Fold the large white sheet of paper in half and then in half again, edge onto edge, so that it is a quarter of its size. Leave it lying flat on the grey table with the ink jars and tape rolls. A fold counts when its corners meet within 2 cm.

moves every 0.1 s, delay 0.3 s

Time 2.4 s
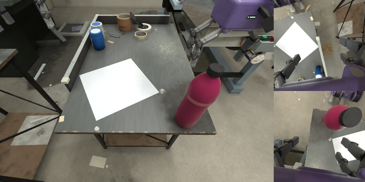C551 R558559329500600500400500501128e622511276 L418544350500600500400500501128e382496274

hold
R500499500
R500497500 L500501500
R500495500e500503502 Le500496499
R500493500e500503502 Le500493499
R500491500e499499502 Le500492499
R500489500e499496501 L500501500e500491499
R500487500e499494501 Le500489499
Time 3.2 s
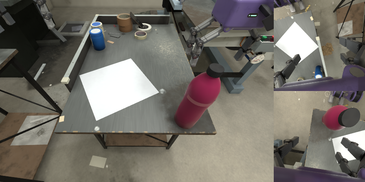C551 R558559329500600500400500501128e622513277 L418546350500600500400500501128e382496274

R500485500e499492501 Le500488499
R500484500e499491501 L500501500e500487499
R500482500e498490501 Le500486499
R500481500e498488501 Le500486499
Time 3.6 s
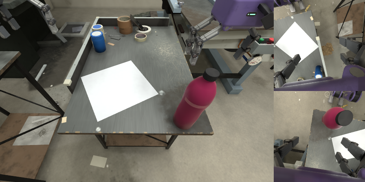C551 R558558331500600500400500501128e621515279 L418551352500600500400500501128e382496275

R500480500e498488501 Le500487499
R500479500e498489501 Le500487500
R500479500e498487501 Le500485500
R500478500e498484500 Le501483500
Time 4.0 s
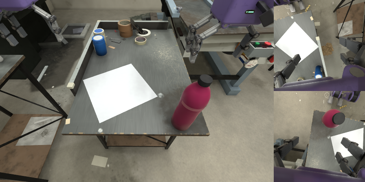C551 R558558333500600500400500501128e621518281 L418559354500600500400500501128e382498277

R500478500e498484500 Le501484500
R500480500501500500500e498485500 Le501484500
R500481500e498485500 Le502484501
R500482500e498485500 Le502485501
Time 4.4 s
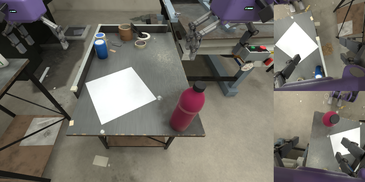C551 R558557335500600500400500501128e620520284 L418568356500600500400500501128e382500279

R500482500e497485500 Le502486501
R500483500e498486500 Le502486501
R500484500e498487500 Le502486501
R500485500e498486499 Le502485501
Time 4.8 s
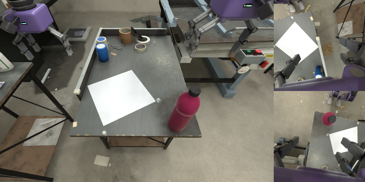C551 R558556337500600501400500501128e619522286 L418576358500600500400500501128e383501282

R500487500e498484497 L500499500e504483502
R500490500e498487498 Le504485501
R500492500e498492500 Le502491501
R500495500499500500500e498497501 L500499500e501495500
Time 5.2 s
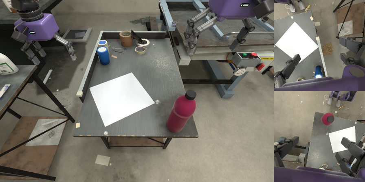C551 R558558340500600501400500501128e618524288 L418585361500600500400500501128e385503286

R500495501e498498501 Le501495500
Re498500501
hold
hold
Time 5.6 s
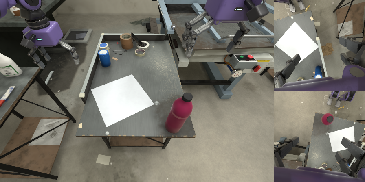C551 R558560342500600500400500501128e617527290 L418590363500600500400500501128e386505288

hold
R498500500
R494503502499501501500
R488509506497503503500
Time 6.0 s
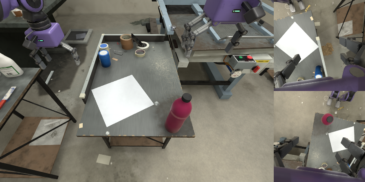C551 R558561342500600500400500501128e617528290 L418591363500600500400500501128e386506289

R479517511495506504500e488506514
R470524514493508504500e482507519
R462529515492510505500e476510523
R455534516491512505500e472511524
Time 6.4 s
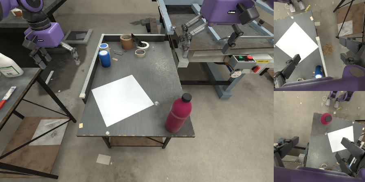C551 R554564344497600497400497504128e614530294 L418591363500600500400500501128e386506289

R450542515490514503500e465512527
R446546515490515501500e460512527
R443550513491517500500e455512526
R442553511492518497500e451511524
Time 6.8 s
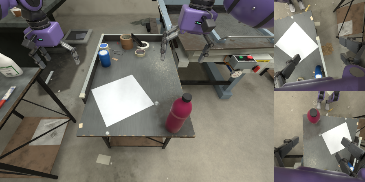C551 R536578351489598484403493522128e600535306 L418590363500600500400500501128e386506288

R445553510494519495500e447508522
R448554509496519493500e446508518
R453550510499519491500e445505514 L500499500
R459547510502518490500e446505510
